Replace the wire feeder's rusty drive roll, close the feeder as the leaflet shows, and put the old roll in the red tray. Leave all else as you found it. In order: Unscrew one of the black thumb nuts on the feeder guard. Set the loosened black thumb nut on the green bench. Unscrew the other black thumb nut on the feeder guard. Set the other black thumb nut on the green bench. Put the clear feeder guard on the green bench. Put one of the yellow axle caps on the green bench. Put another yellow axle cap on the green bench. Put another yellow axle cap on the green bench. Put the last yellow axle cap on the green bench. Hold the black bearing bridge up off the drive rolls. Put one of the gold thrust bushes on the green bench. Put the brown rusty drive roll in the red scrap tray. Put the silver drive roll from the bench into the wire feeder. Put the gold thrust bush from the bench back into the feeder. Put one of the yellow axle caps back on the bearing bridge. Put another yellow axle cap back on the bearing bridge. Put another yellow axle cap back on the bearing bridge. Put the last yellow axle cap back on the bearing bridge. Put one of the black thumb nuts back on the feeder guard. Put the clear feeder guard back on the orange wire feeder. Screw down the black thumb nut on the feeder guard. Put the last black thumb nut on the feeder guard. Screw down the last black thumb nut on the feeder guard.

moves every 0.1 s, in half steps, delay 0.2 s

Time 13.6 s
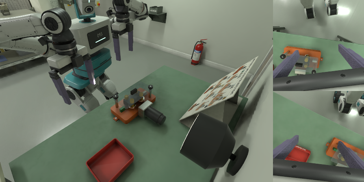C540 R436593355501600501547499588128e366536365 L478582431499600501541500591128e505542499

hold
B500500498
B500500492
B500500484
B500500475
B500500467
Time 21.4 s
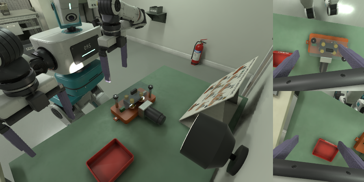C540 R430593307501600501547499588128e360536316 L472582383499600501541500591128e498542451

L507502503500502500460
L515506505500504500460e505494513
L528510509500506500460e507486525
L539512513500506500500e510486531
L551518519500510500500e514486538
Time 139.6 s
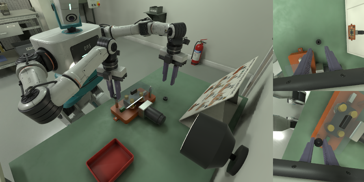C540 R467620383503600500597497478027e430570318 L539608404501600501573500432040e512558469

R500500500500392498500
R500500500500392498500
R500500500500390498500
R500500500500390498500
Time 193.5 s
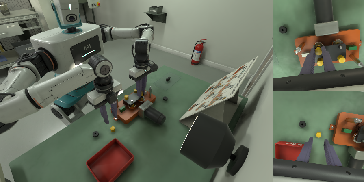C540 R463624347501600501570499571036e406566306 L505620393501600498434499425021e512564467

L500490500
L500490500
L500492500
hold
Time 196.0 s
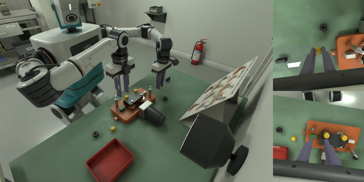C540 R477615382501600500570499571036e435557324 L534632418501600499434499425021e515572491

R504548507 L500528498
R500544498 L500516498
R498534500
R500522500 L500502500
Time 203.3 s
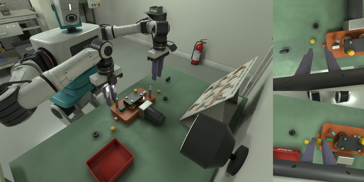C540 R460619361502600501570498571021e409563308 L524609413501600498434499425036e514561485

R489576484e480538492 L421496462
R497572494e491532496 L423500462
R500560500e498526498 L435516468
R500548500e498516498 L451532477
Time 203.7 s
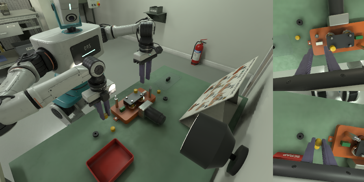C540 R455633355501600501570499571021e403571305 L506608404501600498434500425036e513559476

R500536500e498512500 L473544487e500512488
R500524500 L493548495e502518498
R500514502 L500542500e505526505
L500534500e502520502
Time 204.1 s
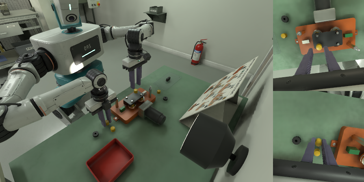C540 R455643355501600501570499571021e403574305 L497615400501600499434500425036e513562472

L500522500e503512504
L500512500e502510502
R502500500
hold
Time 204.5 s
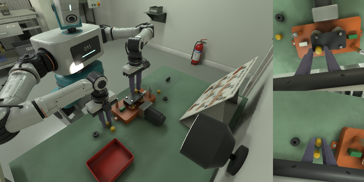C540 R455644355501600501570499571021e403574305 L497622400501600498434499425036e513565472

hold
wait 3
R498502500
hold
hold
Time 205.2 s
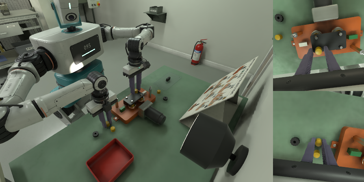C540 R455644355501600501570499571021e403574305 L497622400501600498434499425036e513566472

R500502500
hold
R500502500
R500504500
hold
R500500500
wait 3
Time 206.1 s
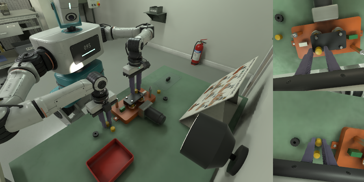C540 R455645355501600501570499571021e403574305 L497622400501600498434499425036e513566472

hold
hold
R500500500500500500515 L502500498500500500464
L501498496
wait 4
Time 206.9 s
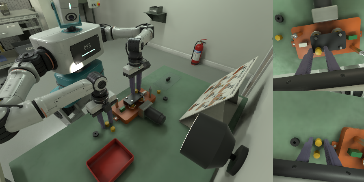C540 R455645355501600501570499571036e403574305 L498622400501600498434499425021e513565472

R500494500
R500484500
R500474500
R498466498
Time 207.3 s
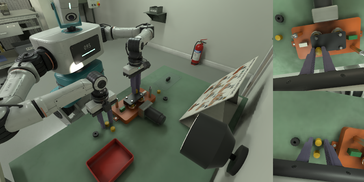C540 R455643355501600501570499571036e403574305 L498622400501600498434499425021e513565472

R498456498
R502444500
R502436500
R500434498
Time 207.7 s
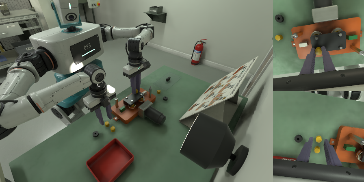C540 R455633355502600501570498571036e403570305 L498622400501600498434499425021e513565472

R500440500
R500450500
R500460500
R500470500
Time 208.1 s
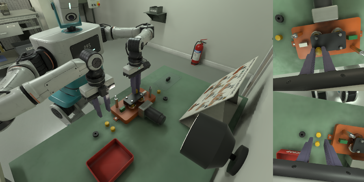C540 R455620355502600501570498571036e404565306 L498622400501600498434499425021e513565472

R500482500
R502492500
R500496500
hold
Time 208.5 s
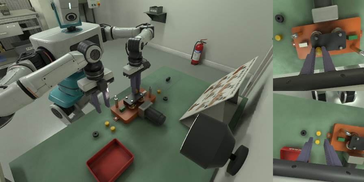C540 R455615355501600501570499571036e405563306 L498622400501600498434499425021e513565472

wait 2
L500498500
L500494500
L498490500
L498486500
R500500500 L500484500
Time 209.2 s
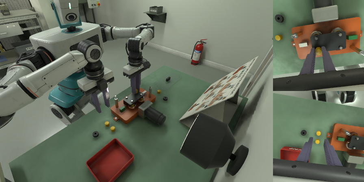C540 R455615355501600501570499571036e405563306 L497622399501600498434499425021e513565472

L500490500
L502490500
L502490500
L500492500
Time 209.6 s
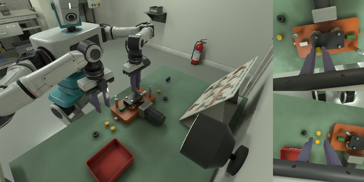C540 R455615355501600501570499571036e405563306 L497618400501600498434499425021e513564472

hold
hold
hold
L500494500
L500486500
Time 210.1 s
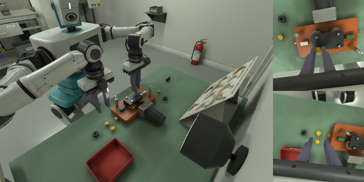C540 R455615355501600501570499571036e405563306 L497617400501600498434499425021e513563472

L500476500
L503470504
L516474517
L529484535
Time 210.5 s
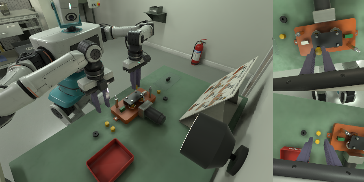C540 R455615355501600501570499571036e405563306 L498613400501600498434499425021e513561472

R500500500 L542496549
L552506555
L559508560
L560508566
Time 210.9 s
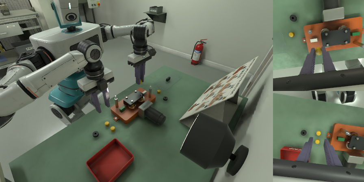C540 R455615355501600501570499571036e405563306 L507611410501600498434499425021e514561483

L559514564
L558524558
L546544546
L530564531
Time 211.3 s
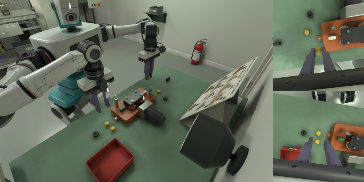C540 R455615355501600501570498571036e404563306 L520614423501600498434499425021e514565497

L515570515
L505566503
L500556498
L498548500
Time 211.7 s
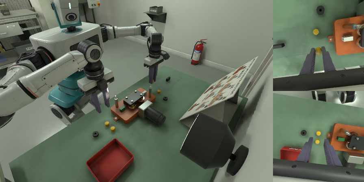C540 R455615355501600501570499571036e405563306 L524629428501600498434499425021e514572502

L500536500
L502526502
L500514500
L500506500
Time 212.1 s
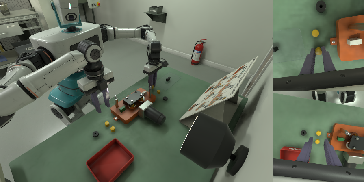C540 R455615355501600501570499571036e405563306 L524638428501600498434499425021e514576502

L500502500
hold
hold
hold
L500500500
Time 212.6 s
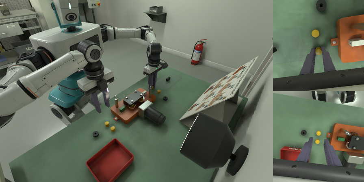C540 R455615355501600501570499571036e405563306 L524638428501600498434499425021e514576502

L500502500
hold
L500504500
L500504500
L500504500
hold
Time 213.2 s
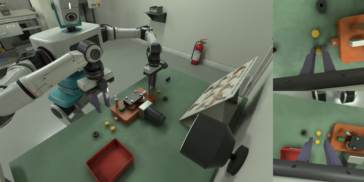C540 R455615355501600501570499571036e405563306 L524639428501600498434499425021e514576502

L500500500
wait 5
L500500500500500500515
hold
hold
hold
hold
